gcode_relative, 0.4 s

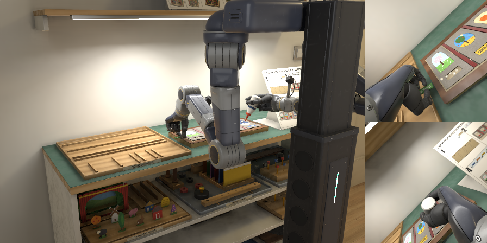R 379 -169 1001, 66 73 -16, 74 -67 0, 10, tips 15 34 124, 24 59 125, 6 59 125, -10 42 57, -22 42 52. L 443 142 874, -1 0 -100, -99 11 1, 2, tips 18 -34 106, 19 -57 107, 6 -45 64, -10 -42 58, -21 -41 53. Base. Camera -711 851 1337, 82 -51 -28, -53 -85 -1

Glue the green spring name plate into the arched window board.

T1 G91 G1 X0.0 Y0.0 Z0.0 A0.0 B0.0 C0.0 S0.5
T2 G91 G1 X-3.0 Y-58.0 Z-1.2 A-0.1 B0.0 C5.1 S0.0
